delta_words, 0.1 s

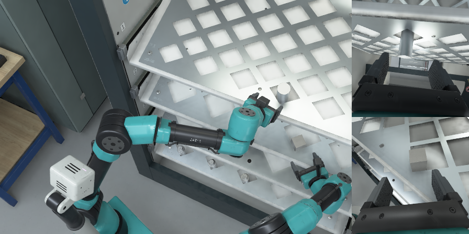R 379 1413 660, -23 30 93, 94 -20 29, 80. L 208 1100 727, 49 54 68, -79 -5 61, 80. Camera 2435, -7 84 53, 100 9 0

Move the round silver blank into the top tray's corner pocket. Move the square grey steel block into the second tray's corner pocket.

R right 11 down 10 away 28 tipaway 1 cw 1 tipleft 1 L right 18 down 9 away 11 tipaway 1 tipright 1
